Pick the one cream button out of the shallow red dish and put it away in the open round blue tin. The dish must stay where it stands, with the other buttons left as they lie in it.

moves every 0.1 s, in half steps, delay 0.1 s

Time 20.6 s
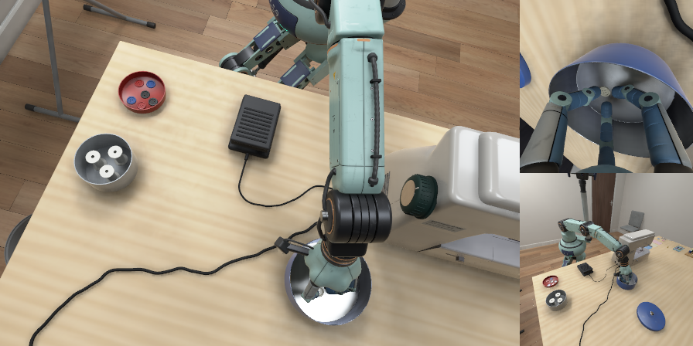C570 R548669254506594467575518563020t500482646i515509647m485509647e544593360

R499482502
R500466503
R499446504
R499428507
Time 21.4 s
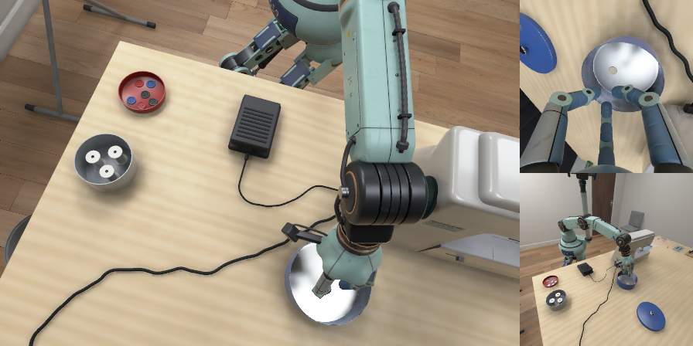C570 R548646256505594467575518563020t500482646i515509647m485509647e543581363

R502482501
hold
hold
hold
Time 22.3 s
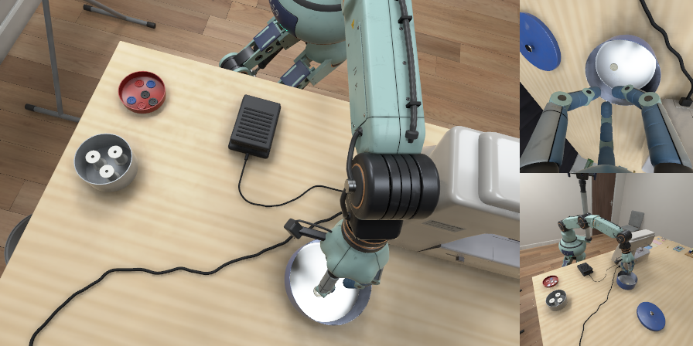C570 R548643256506594467575518563020t500482646i515509647m485509647e544579363

done
